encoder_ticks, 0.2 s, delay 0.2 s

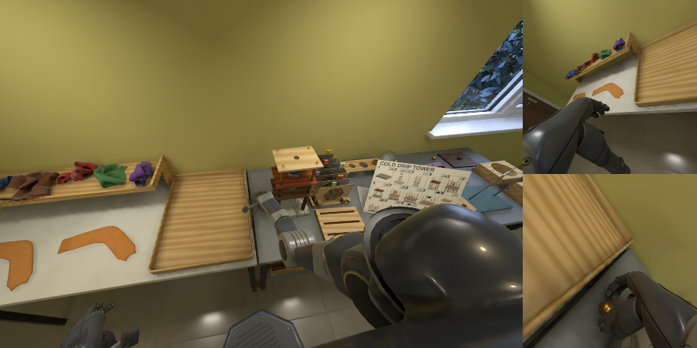R joints 2 35 12 25 -18 -22 1, 615 -276 19, -1 -15 -99, 100 -6 0, 38, tips 15 20 124, 23 73 125, 7 73 125, -10 40 66, -22 39 60. L joints 69 -40 -16 133 22 -62 -48, 298 296 254, 12 4 -99, -95 -28 -13, 96, tips 15 12 123, 21 -106 124, 4 -106 125, -13 -107 122, -28 -104 102. Torso joints 760. Base. Head -26 46. Camera 106 -36 862, 63 -30 -72, -44 -90 0
2075,2443,2180,2332,1840,1800,2057,38,15,20,124,23,73,125,7,73,125,-10,40,66,-22,39,60,2838,1595,1866,3564,2293,1343,1500,96,15,12,123,21,-106,124,4,-106,125,-13,-107,122,-28,-104,102,760,0,0,2048,1755,2568

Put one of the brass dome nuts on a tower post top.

2075,2443,2180,2332,1840,1801,2057,27,15,27,124,23,67,125,7,67,125,-10,40,66,-21,39,59,2838,1595,1866,3564,2293,1343,1500,96,15,12,123,21,-106,124,4,-106,125,-13,-107,122,-28,-104,102,760,0,0,2048,1755,2568
